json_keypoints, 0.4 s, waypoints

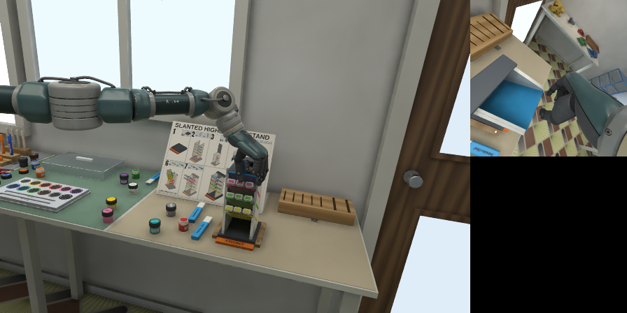R 325 -855 223, -2 2 -100, -1 -100 -2, 20, tips 15 23 124, 15 71 126, 6 43 74, -10 41 66, -22 39 59. Base. Camera -439 -967 542, 93 19 -32, 23 -97 8
{"arm": {"points": [327.4, -856.6, 342.8, 324.8, -835.0, 223.1, 324.5, -874.5, 222.5], "thumb": [14.9, 22.6, 124.1], "index": [15.1, 71.2, 125.7], "middle": [5.8, 43.1, 74.0], "ring": [-10.2, 40.5, 66.3], "little": [-21.6, 39.2, 59.3]}, "base": [0.0, 0.0, 0.000]}

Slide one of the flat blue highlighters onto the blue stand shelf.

{"arm": {"points": [293.2, -835.7, 361.9, 293.0, -813.9, 242.1, 293.1, -855.8, 241.8], "thumb": [14.9, 20.6, 124.1], "index": [15.1, 72.2, 124.7], "middle": [5.7, 43.3, 74.3], "ring": [-10.2, 40.4, 65.5], "little": [-21.1, 39.3, 58.9]}}
